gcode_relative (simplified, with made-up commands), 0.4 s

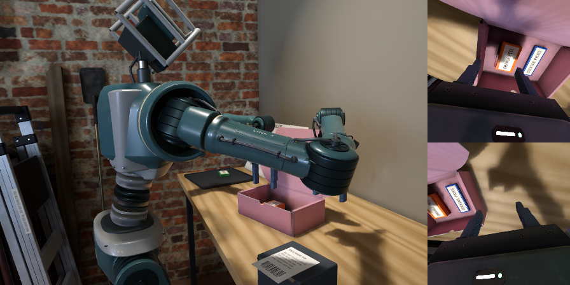R 456 -276 135, 0 0 -100, 15 -99 0, 72. L 428 -17 108, 1 0 -100, 17 -99 0, 75. Base. Camera -169 -823 404, 44 89 -14, 89 -45 -4

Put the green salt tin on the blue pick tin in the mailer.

T2 G91 G1 X-25.3 Y102.6 Z6.1 A-0.2 B-0.3 C4.4 S74.6
